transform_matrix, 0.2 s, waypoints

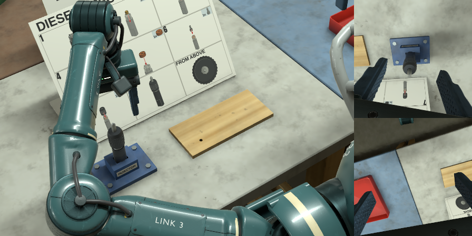R 327 -131 367, 0 0 -100, 0 100 0, 110. L 436 340 221, 1 0 -100, 23 97 0, 70. Base. Camera -317 545 978, 64 -28 -71, -47 -88 -7
right matrix: -1.000 0.000 0.000 0.327 0.000 1.000 0.000 -0.131 0.000 0.000 -1.000 0.367; gripper: 0.110
left matrix: -0.974 0.228 0.008 0.436 0.228 0.974 -0.002 0.340 -0.008 0.000 -1.000 0.221; gripper: 0.070
base: 0.000 0.000 0.000

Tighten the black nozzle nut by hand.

left matrix: -0.979 0.203 0.000 0.425 0.203 0.979 0.002 0.342 0.001 0.002 -1.000 0.226
